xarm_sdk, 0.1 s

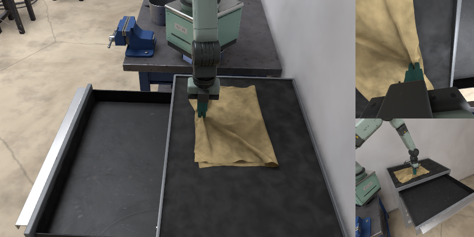R 354 -361 146, 0 0 -100, -70 -71 0, 3. Camera 885 -938 850, -55 48 -68, 67 75 0
arm.set_servo_cartesian([354.2, -361.2, 145.5, -179.9, -0.1, -44.8])
arm.set_gripper_position(24)

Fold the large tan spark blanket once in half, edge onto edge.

arm.set_servo_cartesian([350.3, -364.6, 148.3, -179.9, 0.0, -44.8])
arm.set_gripper_position(51)
